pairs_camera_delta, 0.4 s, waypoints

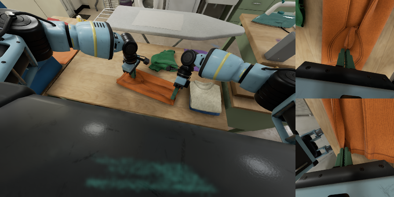R 142 -8 552, -28 85 45, 36 -34 87, 3. L -88 -145 622, 0 45 89, -45 80 -40, 4. Base. Head 11 63. Camera 1320, 0 -46 -89

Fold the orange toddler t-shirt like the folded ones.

R: position x=+4 y=-4 z=+9 grip=+1 | L: position x=+0 y=+0 z=+0 grip=+1 | base forward=+0 left=+0 turn_left=+0.0 | head pan=+0.2 tilt=+0.0
